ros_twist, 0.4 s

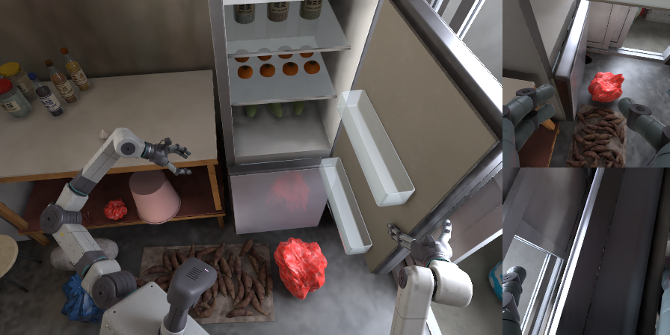R 854 -384 311, 77 39 -50, -58 75 -31, 126, tips 0 -75 146, 12 75 146, -12 74 147. L 653 396 175, 58 -49 -65, -62 -78 3, 68, tips 0 43 145, 12 -41 147, -12 -42 146. Camera 241 -262 1167, 45 37 -81, 63 -78 0

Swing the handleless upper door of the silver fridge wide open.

right_twist: {linear: {x: 0.098, y: -0.078, z: -0.059}, angular: {x: 0.10, y: -0.11, z: 0.26}}
right_gripper: {position: 0.126}
right_thumb: {thumb_x: 0.000, thumb_y: 0.000, thumb_z: 0.000}
right_index: {index_x: 0.000, index_y: 0.000, index_z: 0.000}
right_middle: {middle_x: 0.000, middle_y: 0.000, middle_z: 0.000}
left_twist: {linear: {x: -0.038, y: 0.233, z: -0.007}, angular: {x: 0.11, y: 0.17, z: 0.40}}
left_gripper: {position: 0.068}
left_thumb: {thumb_x: 0.000, thumb_y: 0.000, thumb_z: 0.000}
left_index: {index_x: 0.000, index_y: 0.000, index_z: 0.000}
left_middle: {middle_x: 0.000, middle_y: 0.000, middle_z: 0.000}
